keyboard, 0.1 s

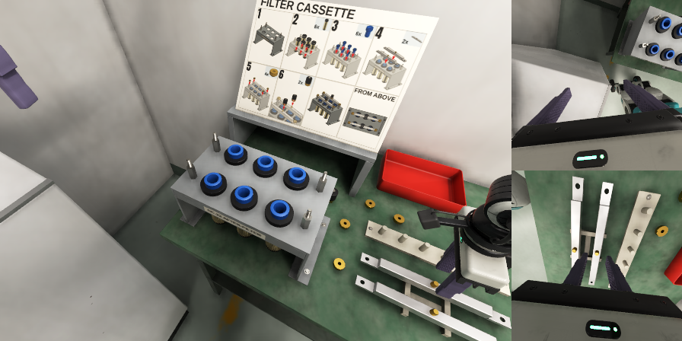R 394 513 144, 18 98 -9, 46 0 89, 44. L -370 164 272, 0 100 0, 100 0 -5, 128. Base. Head 3 49. Camera 592, 0 76 65, 100 0 0

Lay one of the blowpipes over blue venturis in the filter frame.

R> f12
